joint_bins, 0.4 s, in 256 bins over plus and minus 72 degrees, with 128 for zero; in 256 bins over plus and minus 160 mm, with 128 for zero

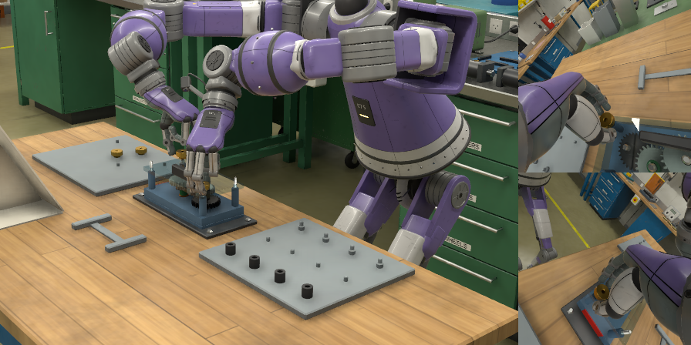R joints 120 41 -95 90 127 -73 -74, 476 -87 95, 0 1 -100, -45 89 1, 32, tips 15 23 124, 24 70 125, 7 71 125, -10 40 66. L joints 129 27 -106 104 63 -92 115, 551 90 94, 0 0 -100, -81 -59 0, 32, tips 15 -23 124, 23 -71 125, 6 -70 126, -10 -40 66. Torso joints 403. Base. Camera 1408 1311 662, -59 -73 -34, -78 63 1

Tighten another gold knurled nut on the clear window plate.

127 121 130 118 130 113 110 62 129 131 128 128 123 128 128 123 128 128 128 128 126 122 131 120 134 117 143 57 128 124 128 128 132 128 128 134 127 128 128 128 128 128 128 128
